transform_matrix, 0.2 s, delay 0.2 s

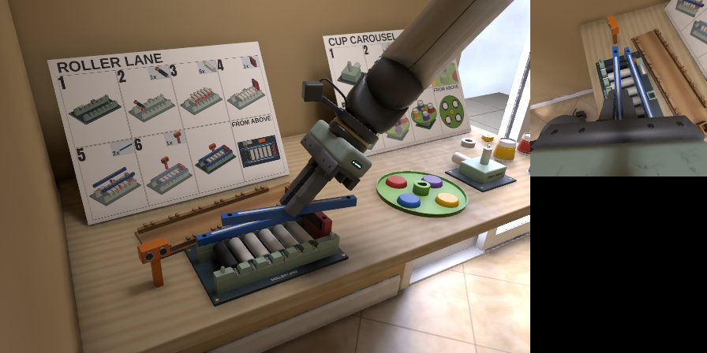R 546 106 108, 13 61 -78, 98 -21 1, 11. Base. Camera 106 378 425, 78 -41 -47, -46 -89 1
matrix: 0.157 0.978 0.135 0.546 0.762 -0.207 0.613 0.106 0.628 0.006 -0.779 0.108; gripper: 0.011
base: 0.000 0.000 0.000

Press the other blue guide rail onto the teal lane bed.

matrix: 0.005 1.000 0.005 0.528 0.778 -0.007 0.628 0.132 0.628 0.001 -0.778 0.086; gripper: 0.000
